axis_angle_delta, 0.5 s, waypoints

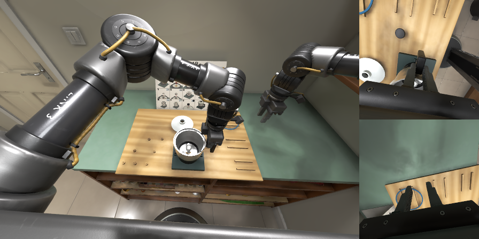R 572 -373 145, 0 0 -100, -100 -1 0, 34. L 417 -106 140, -1 0 -100, -100 1 1, 17. Base. Camera 128 3 621, 65 3 -76, 5 -100 0

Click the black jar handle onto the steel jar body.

right position: 0.0 0.0 0.0; rotation: 0.94 -0.22 0.27 0.1
left position: 0.0 0.0 -0.7; gripper: 0.0
base: 0.0 0.0 0.0
